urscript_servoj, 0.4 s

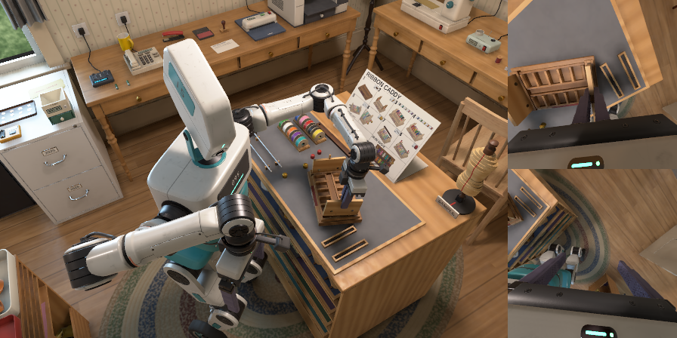R joints -4 136 38 99 -37 104 -146, 326 -296 416, 0 0 -100, 0 -100 0, 128. L joints 95 46 -92 98 100 -92 80, 454 212 126, -9 -5 -99, 47 -88 0, 9. Torso joints 349. Base. Camera 533 -607 1212, -31 59 -75, 91 41 -6
servoj([-0.0689, 2.3802, 0.6552, 1.7257, -0.6521, 1.8226, -2.5474]) # right
rq_move(0) # right
servoj([1.6665, 0.8052, -1.6080, 1.7168, 1.7494, -1.6067, 1.4030]) # left
rq_move(237) # left
set_torso([0.349])
set_base([0.000, 0.000, 0.0000])

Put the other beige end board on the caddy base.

servoj([1.6475, 0.8046, -1.6135, 1.7116, 1.7334, -1.5903, 1.3963]) # left
rq_move(255) # left
set_base([0.000, 0.000, 0.0001])
